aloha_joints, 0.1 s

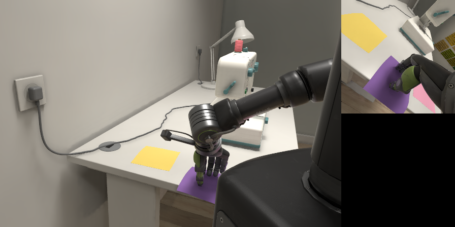R joints 131 40 41 116 77 73 -63, 485 -149 748, -3 4 -100, 70 -71 -5, 40, tips 16 21 113, 25 77 114, 7 79 114, -11 79 111, -28 79 98. Torso joints 586. Camera -41 184 1133, 87 -38 -32, -38 -92 4
[2.290, 0.700, 0.717, 2.032, 1.337, 1.276, -1.101, 0.48, 0.016, 0.021, 0.113, 0.025, 0.077, 0.114, 0.007, 0.079, 0.114, -0.011, 0.079, 0.111, -0.028, 0.079, 0.098, 0.586]

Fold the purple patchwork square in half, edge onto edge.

[2.287, 0.702, 0.716, 2.029, 1.342, 1.273, -1.106, 0.48, 0.016, 0.022, 0.113, 0.025, 0.078, 0.114, 0.006, 0.079, 0.114, -0.011, 0.080, 0.111, -0.028, 0.079, 0.098, 0.586]
